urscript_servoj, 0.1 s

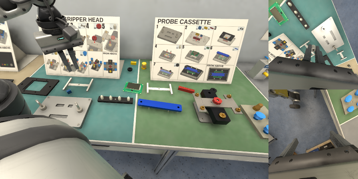R joints -5 122 8 114 -60 78 -79, 350 -370 207, 0 0 -100, 97 24 0, 110. L joints 77 107 -60 125 -77 102 -86, 255 431 183, 0 1 -100, -96 29 0, 14. Torso joints 400. Base. Head 36 46. Camera 105 48 424, 56 41 -72, 59 -80 0
servoj([-0.0914, 2.1329, 0.1313, 1.9886, -1.0412, 1.3694, -1.3809]) # right
rq_move(0) # right
servoj([1.3441, 1.8589, -1.0529, 2.1858, -1.3484, 1.7817, -1.4980]) # left
rq_move(224) # left
set_torso([0.400])
set_base([0.000, 0.000, 0.0000])
set_head([0.6353, 0.8005])

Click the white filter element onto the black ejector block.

servoj([-0.0914, 2.1316, 0.1308, 1.9881, -1.0410, 1.3697, -1.3817]) # right
servoj([1.3143, 1.6095, -0.9905, 2.1804, -1.3757, 1.8291, -1.2658]) # left
rq_move(254) # left
set_base([0.000, 0.000, 0.0001])
set_head([0.6330, 0.8002])
